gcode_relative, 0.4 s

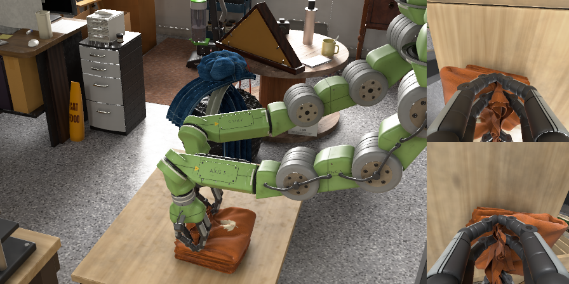R 576 4 87, -19 6 -98, -98 -5 18, 0, tips 19 -4 147, 18 5 147, -18 10 146, -18 -7 143. L 570 156 87, -18 -7 -98, 98 2 -18, 0, tips 18 2 147, 18 -7 148, -18 -7 148, -18 11 148. Base. Camera 254 1173 1024, 22 -83 -50, -97 -26 1

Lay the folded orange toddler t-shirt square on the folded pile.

T1 G91 G1 X6.6 Y0.9 Z-6.2 A0.0 B0.2 C0.1 S0.0
T2 G91 G1 X6.8 Y1.0 Z-5.4 A-0.1 B0.2 C-0.1 S0.0
